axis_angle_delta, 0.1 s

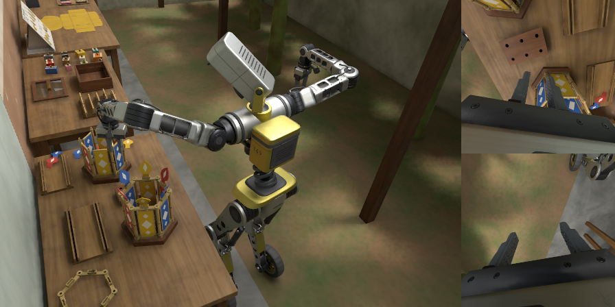R 283 -542 293, 0 0 -100, -24 97 0, 77. L 382 476 259, 0 0 -100, 63 77 0, 30. Base. Camera -822 873 1233, 59 -51 -63, -62 -78 5

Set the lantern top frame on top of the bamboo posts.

right position: 0.0 0.0 0.0
left position: -1.4 3.6 0.3
base: 0.0 0.0 0.0
